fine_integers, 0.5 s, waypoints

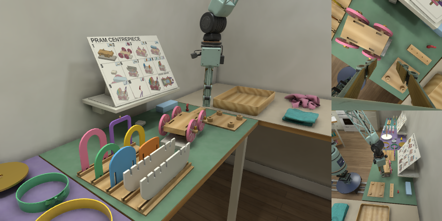R 763 -199 153, 1 1 -100, 47 -88 0, 78. Base. Camera 302 731 462, 57 -75 -34, -80 -60 0
76275,-19949,15319,-30384,-7668,-252,7751,0,0,0

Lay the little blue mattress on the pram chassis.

91945,-27236,14733,-27335,-15550,-190,7751,-3,5,-2
